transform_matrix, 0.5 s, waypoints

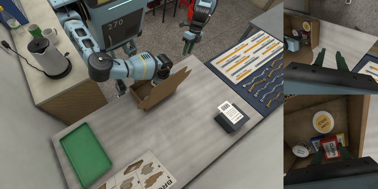R 477 22 50, 14 0 -99, -2 100 0, 47. L 412 237 170, 18 -30 -94, 1 95 -31, 35. Base. Camera 785 -320 816, -40 24 -88, 56 83 -3
right matrix: -0.990 -0.019 0.138 0.477 -0.019 1.000 0.002 0.022 -0.138 -0.001 -0.990 0.050; gripper: 0.047
left matrix: -0.984 0.008 0.179 0.412 -0.047 0.952 -0.302 0.237 -0.173 -0.305 -0.936 0.170; gripper: 0.035
base: 0.000 0.000 0.000

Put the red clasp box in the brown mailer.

right matrix: -0.990 -0.021 0.140 0.477 -0.020 1.000 0.002 0.022 -0.141 -0.001 -0.990 0.045; gripper: 0.036
left matrix: -0.984 0.008 0.180 0.412 -0.047 0.952 -0.302 0.237 -0.174 -0.306 -0.936 0.170
